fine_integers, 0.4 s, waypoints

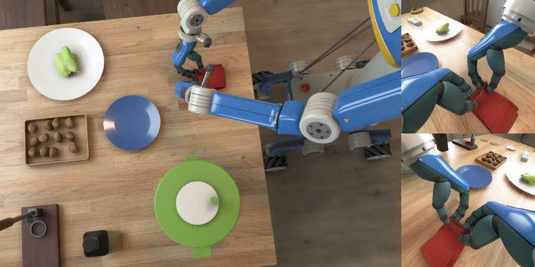R 579 -25 786, -45 32 -83, 89 27 -38, 14, tips 15 32 124, 21 62 125, 4 61 125. L 580 24 786, -45 -32 -83, -89 27 38, 14, tips 15 -33 124, 21 -61 125, 4 -61 125. Base. Camera 620 470 2160, -2 -21 -98, -99 11 0
57886,-2522,78587,-16082,-19849,486,1436,1537,3218,12431,2120,6161,12520,392,6148,12513,57986,2417,78641,16105,-19818,-472,1364,1512,-3280,12440,2138,-6150,12542,375,-6138,12484,0,0,0

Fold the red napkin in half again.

58669,-2601,78553,-16186,-20037,333,2111,1532,2853,12429,2116,6431,12482,395,6515,12496,58679,2491,78614,16170,-19987,-258,2066,1508,-2907,12430,2138,-6469,12542,374,-6494,12480,-22,-3,0
